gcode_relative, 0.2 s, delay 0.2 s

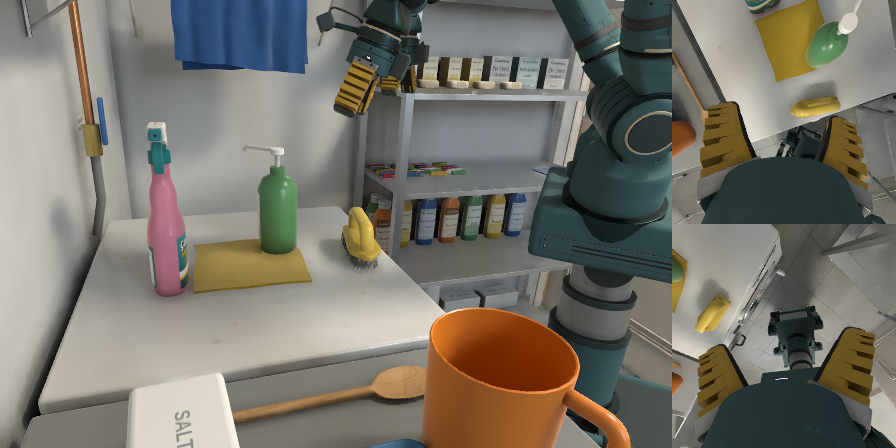R 511 31 294, 0 0 -100, 0 -100 0, 87. L 466 381 293, 30 16 -94, 26 -96 -8, 76. Camera 154 1051 375, 41 -84 -35, -89 -45 4

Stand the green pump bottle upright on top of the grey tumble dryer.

T2 G91 G1 X15.5 Y-15.4 Z-9.8 A1.8 B-5.8 C4.3 S71.8
